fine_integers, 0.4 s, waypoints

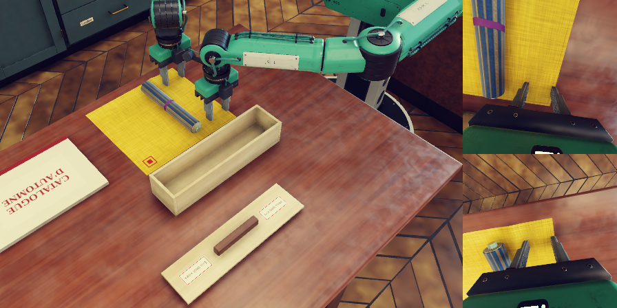R 602 -344 13, 0 0 -100, -98 21 0, 46. L 641 -159 13, 0 0 -100, -98 21 0, 46. Camera 1382 396 922, -53 -36 -76, -57 82 1
60155,-34446,1301,-19786,24381,20,4592,64051,-15853,1303,-19702,24430,22,4601

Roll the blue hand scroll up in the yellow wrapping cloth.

60174,-34478,983,-19789,24385,30,4092,64062,-15884,993,-19709,24423,46,4101
